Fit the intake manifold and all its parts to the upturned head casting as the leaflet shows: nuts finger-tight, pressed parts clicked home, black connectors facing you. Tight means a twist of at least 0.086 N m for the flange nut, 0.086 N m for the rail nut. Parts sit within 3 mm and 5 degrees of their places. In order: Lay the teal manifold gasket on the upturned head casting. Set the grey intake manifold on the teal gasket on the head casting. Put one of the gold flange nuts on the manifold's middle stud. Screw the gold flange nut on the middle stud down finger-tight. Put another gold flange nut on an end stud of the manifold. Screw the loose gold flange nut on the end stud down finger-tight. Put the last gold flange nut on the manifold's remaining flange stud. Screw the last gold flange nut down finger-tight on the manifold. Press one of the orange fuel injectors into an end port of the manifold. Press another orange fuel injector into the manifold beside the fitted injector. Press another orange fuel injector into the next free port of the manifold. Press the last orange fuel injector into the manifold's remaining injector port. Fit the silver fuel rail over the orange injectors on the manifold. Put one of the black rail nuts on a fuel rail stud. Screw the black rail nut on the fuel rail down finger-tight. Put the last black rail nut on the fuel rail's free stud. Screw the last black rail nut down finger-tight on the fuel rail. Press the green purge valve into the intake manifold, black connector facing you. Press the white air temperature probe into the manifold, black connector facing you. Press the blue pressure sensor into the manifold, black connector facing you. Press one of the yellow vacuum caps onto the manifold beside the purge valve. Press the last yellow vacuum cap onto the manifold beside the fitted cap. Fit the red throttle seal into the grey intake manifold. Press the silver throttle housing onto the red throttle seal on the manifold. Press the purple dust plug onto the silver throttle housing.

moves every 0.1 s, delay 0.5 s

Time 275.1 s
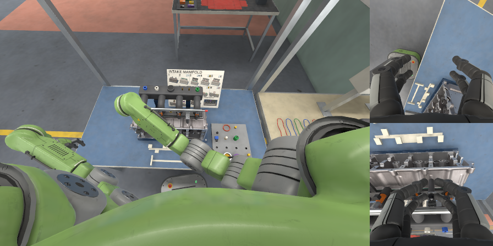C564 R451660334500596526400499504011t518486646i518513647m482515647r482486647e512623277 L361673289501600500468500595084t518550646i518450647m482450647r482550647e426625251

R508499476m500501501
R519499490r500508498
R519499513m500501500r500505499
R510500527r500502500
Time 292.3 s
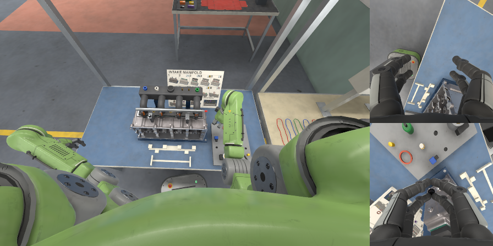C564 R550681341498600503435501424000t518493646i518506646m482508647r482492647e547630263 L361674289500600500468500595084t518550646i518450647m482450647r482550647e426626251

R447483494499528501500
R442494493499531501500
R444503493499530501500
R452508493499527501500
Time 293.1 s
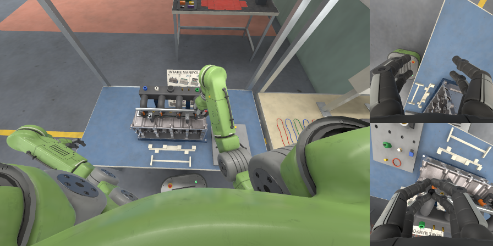C564 R519648338499600504404501472000t518493646i518506646m482508647r482492647e541616268 L361674289500600500468500595084t518550646i518450647m482450647r482550647e426626251

R501500499
hold
hold
hold
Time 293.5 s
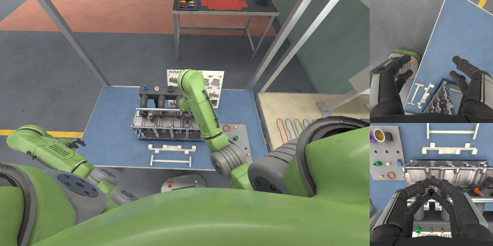C564 R504651335501600503400501501000t518493646i518506646m482508647r482492647e537619270 L361674289500600500468500595084t518550646i518450647m482450647r482550647e426626251

Ri500497499
hold
hold
hold
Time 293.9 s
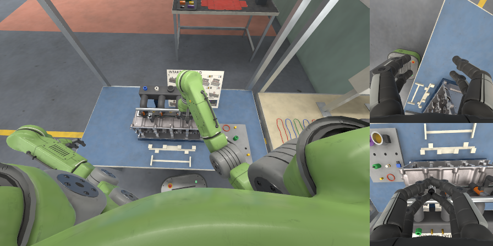C564 R503652335500600503400500503000t518493646i518506646m482508647r482492647e537619271 L361674289500600500468500595084t518550646i518450647m482450647r482550647e426626251

hold
R501500499
R501502499
R501504500e501502500
R501506500e501502499
R501508499e501502497
R501508499e502504497
R501506499e501503498
R501504499e501502498
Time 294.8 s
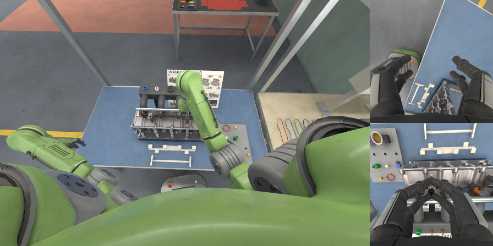C564 R503652335500600503400500503000t518493646i518506646m482508647r482492647e537619271 L361674289501600500468500595084t518550646i518450647m482450647r482550647e426626251

Re501500498
hold
Rt500503499
hold
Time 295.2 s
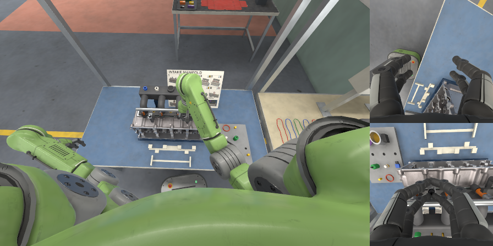C564 R503655336500600503400500503000t518493646i518506646m482508647r482492647e537620270 L361674289500600500468500595084t518550646i518450647m482450647r482550647e426626251

hold
Rt500500499i500499499m500497498r500503498
Rt500495500i500505500m500502499r500498499
Rt500493501i500508501m500506500r500494500
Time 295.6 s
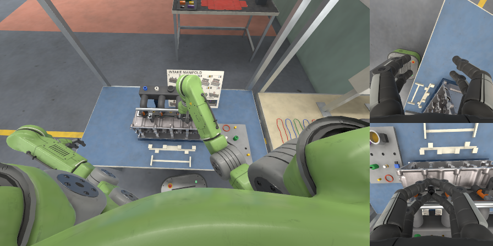C564 R503657336500600503400500503000t518493646i518506646m482508647r482492647e537620270 L361674289501600500468500595084t518550646i518450647m482450647r482550647e426626251

Rt500494501i500508501m500506500
hold
Ri500502500
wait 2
R502505496507500500500
R501509493513500500500e510517474
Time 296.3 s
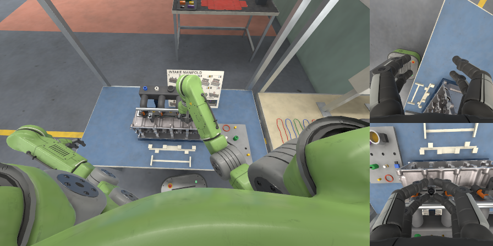C564 R503656336500600503400500503010t518487647i518513647m482512647r482488647e537621270 L361674289500600500468500595084t518550646i518450647m482450647r482550647e426626251

R501511490516500500500
R502509490515501500500
R505506490509500500500
R508502494
R510500511501500500500
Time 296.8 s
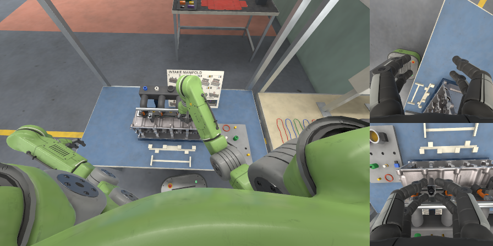C564 R503657335500600507400500503013t518486647i518514647m482514646r482486647e538622268 L361674289501600500468500595084t518550646i518450647m482450647r482550647e426626251

R508500525
R497500524
R485501510m500491498
R483500488
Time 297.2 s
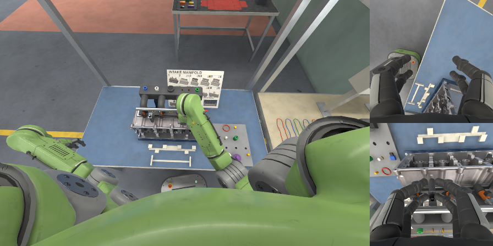C564 R503661333500597526400500503013t518486647i518514647m482514646r482486647e543629257 L361674289500600500467500595084t518550646i518450647m482450647r482550647e426626251

R490499472m500499500
R506498474
R518501486r500506498
R519500510r500504499
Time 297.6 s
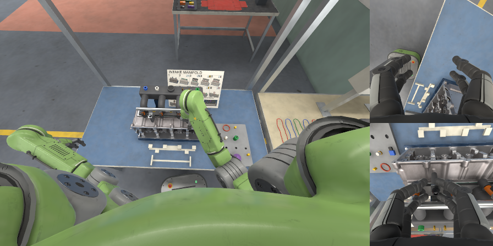C564 R505661339501596526400500503013t518486647i518514647m482517647r482486647e542629261 L361674290501600500468500595084t518550646i518450647m482450647r482550647e426626251

R512501526
R498501526
R486502514m500491498
R483501490
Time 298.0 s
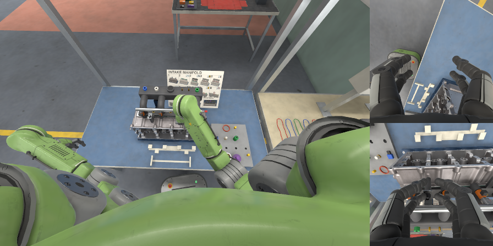C564 R501661332501596527400500503013t518486647i518514647m482514647r482483648e543629257 L360674289500600500468500595084t518550646i518450647m482450647r482550647e426626250

R490499472m500499500
R505498473
R517499485
R519499510r500505498
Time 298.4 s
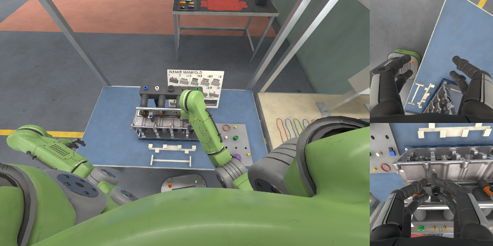C564 R505661339500596526400500503013t518485647i518514647m482518648r482486647e542629262 L361674290501600500468500595084t518550646i518450647m482450647r482550647e426626252

R511501527
R497502526r500500499
R486502513m500491498r500499501
R484500490r500499501
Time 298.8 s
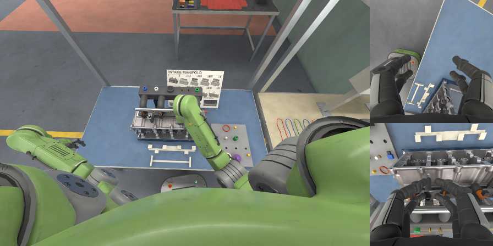C564 R501661331501596527400500504013t518485647i518514647m482514647r482482648e542630257 L360674289500600500468500595084t518550646i518450647m482450647r482550647e426626250

R490498473m500499499
R505498473
R517500484r500509497
R519500510
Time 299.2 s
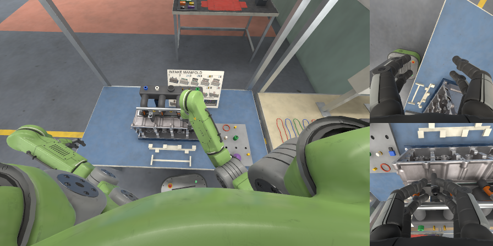C564 R505661339500596526400500503013t518485647i518514647m482518648r482487646e542630262 L361674290501600500468500595084t518550646i518450647m482450647r482550647e426626252

R512500527r500502499e493496517
R497501526e489496520
R485502513m500491498r500499500e490497514
R483501490e498500499
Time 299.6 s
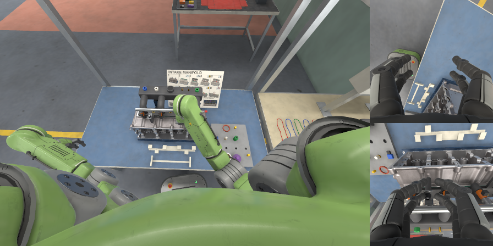C564 R501661331501596527400500503013t518485647i518514647m482514647r482481648e542630257 L360674289500600500468500595084t518550646i518450647m482450647r482550647e426626250

R490498472m500498500e506501487
R506498473e511502483
R517500485r500506499e511501487
R519500510e501499503
